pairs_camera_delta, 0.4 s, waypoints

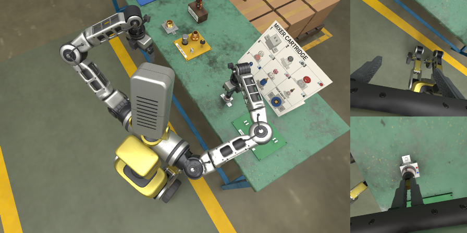R 297 -128 1076, 1 36 93, 87 -46 18, 9. L -153 -293 934, 1 37 93, 78 58 -23, 110. Base. Camera 1048, -1 -37 -93

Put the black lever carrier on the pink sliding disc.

R: position x=+0 y=+1 z=+3 rotation rx=+0.1 ry=+0.0 rz=+0.2 grip=-3 | base forward=+0 left=+0 turn_left=+0.0
